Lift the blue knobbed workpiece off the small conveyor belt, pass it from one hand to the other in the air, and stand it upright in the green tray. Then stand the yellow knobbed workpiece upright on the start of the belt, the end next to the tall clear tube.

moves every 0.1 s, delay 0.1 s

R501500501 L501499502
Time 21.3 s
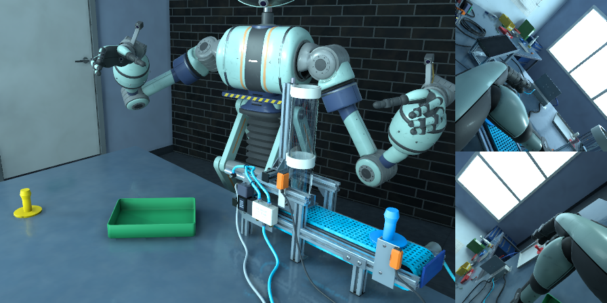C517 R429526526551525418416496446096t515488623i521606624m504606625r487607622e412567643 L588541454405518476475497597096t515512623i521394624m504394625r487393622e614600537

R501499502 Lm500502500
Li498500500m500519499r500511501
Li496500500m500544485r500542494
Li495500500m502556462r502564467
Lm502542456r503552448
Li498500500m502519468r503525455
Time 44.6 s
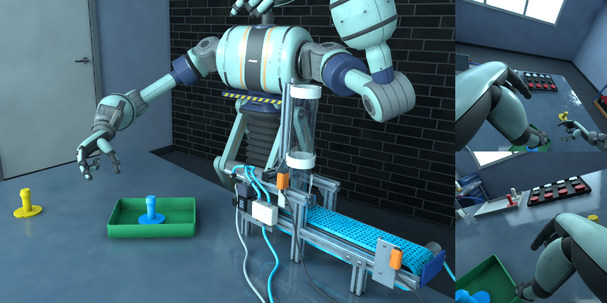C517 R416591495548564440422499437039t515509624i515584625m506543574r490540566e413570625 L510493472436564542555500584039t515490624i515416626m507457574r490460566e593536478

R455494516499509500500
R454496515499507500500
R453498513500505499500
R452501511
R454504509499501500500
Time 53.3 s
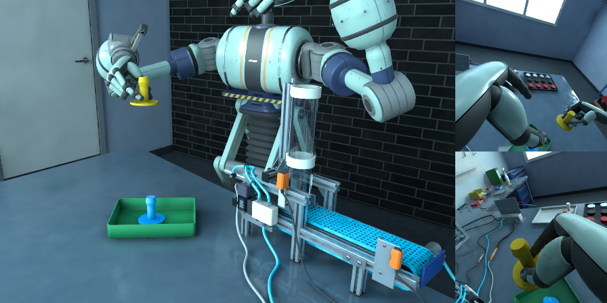C517 R455537487569562462452500412006t515532624i516561625m507545563r490542556e411544597 L510493472436564542555500584039t515490624i515416626m507457574r490460566e593536478

R542468495500493500500
R542468495499493500500
R541468495499494500500
R540469495500494500500
R536471495500495499500
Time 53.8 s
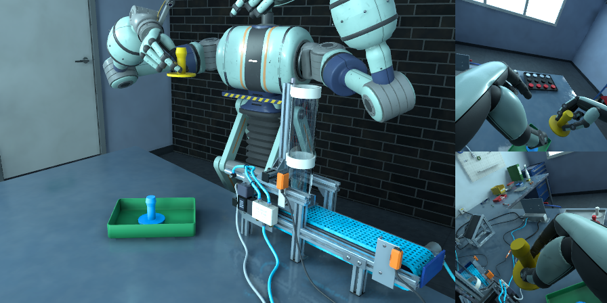C517 R478520485573562471464499407006t515532624i516561625m507545563r490542556e417533582 L510493472436564542555500584039t515490624i515416626m507457574r490460566e593536478

R531475497500496499500
R526478498500497500500
R521482499t502510498r500501500
R516487499499499500500
R509493500
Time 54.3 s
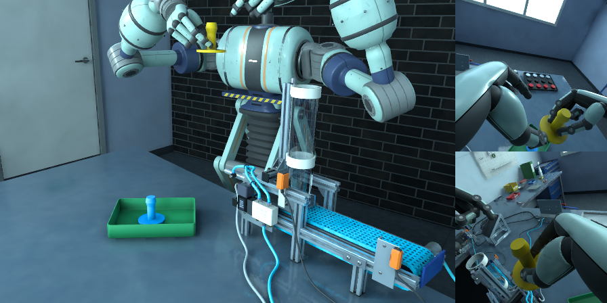C517 R492509483575562476469500405006t515532624i516561625m507545563r490543556e424525574 L510493472436564542555500584039t515490624i515416626m507457574r490460566e593536478

hold
R500499502500500500500
hold
L500500503t500497500i500501500
L493503507t500493500i500504500
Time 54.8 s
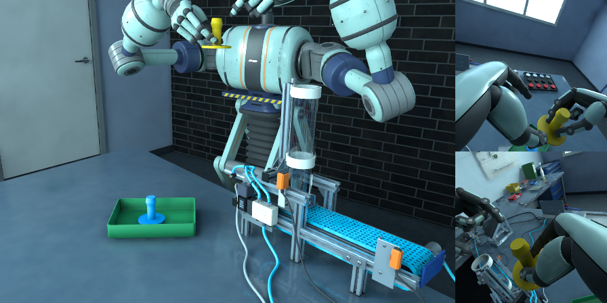C517 R493508482575562476470500405006t516532624i516561625m507545563r490543556e424524573 L509493472436564542555500584039t515490624i515416626m507457574r490460566e593536478

L484506512i500508500
L479508515i500504500
L478509516t500497500i500505500
L482507514t500497500i500504500
L486506512t500499500
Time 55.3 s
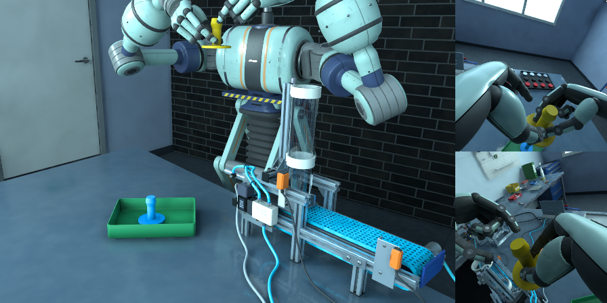C517 R493508482575562476470500405006t516532624i516561625m507545563r490543556e424524573 L499498478436564542555500584028t514483624i515423626m507457574r490460566e586538478

L491504509t501494499i501508499m500500498r500500498
L494503507t501499500i500501500m500499500r500501500
L497501504i500499500
Lr500500501
Lt500501500
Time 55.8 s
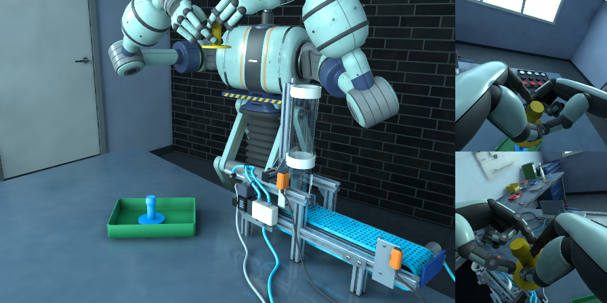C517 R493508482575562476470500405006t516532624i516561625m507545563r490543556e424524573 L495500481436564542555500584024t515480624i515427625m507456574r490460566e584539478

Lt500497500i500504500
Lt500495500i500505500
L501499502
Lt500496500i500505500
Lt500496500i500505500
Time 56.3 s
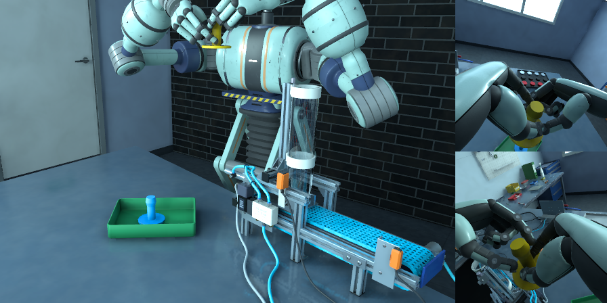C517 R493508482575562476470500405006t516532624i516561625m507545563r490543556e424524573 L495500481436564542555500584017t515476624i516432626m507456574r490460566e584539478

Lt500496500i500505500
Lt500496500i500505500
Lt499496500i500506500
Lt500496500i500501500
Lt500496499i501505498
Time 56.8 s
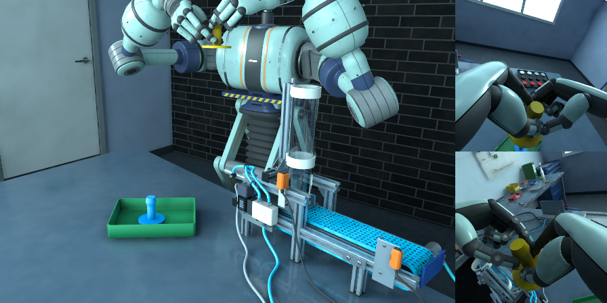C517 R493508482575562476470500405006t516532625i516561625m507545563r490543556e424524573 L495500481436564542555500584010t515472625i515437626m507456574r490460566e584539478

Lt501492498i502509497m500500497r500500497
Li501510497
Lt501491498m500500497r500500497
Li501510498m500500497r500500497
Lm500500497
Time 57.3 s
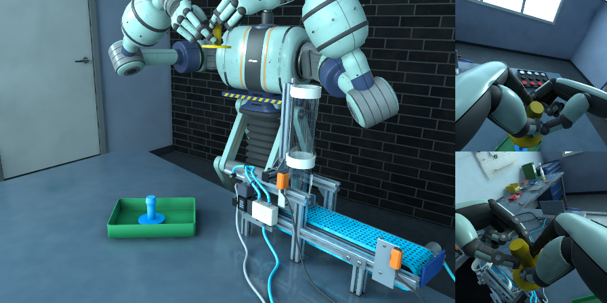C517 R493508482575562476470500405006t516532625i516561625m507545563r490543556e424524573 L495500481436564542555500584009t515471624i515438626m507456571r490460562e584539478

Lt501491497i502510497m500500497r500500497
Lm500500497r500499497
Rt500505499i500495499 Lt501490497m500500497
Rt499500500i500501500 Li501510497m500500497r500499497
Rt500499500 Lt501489498m500500497
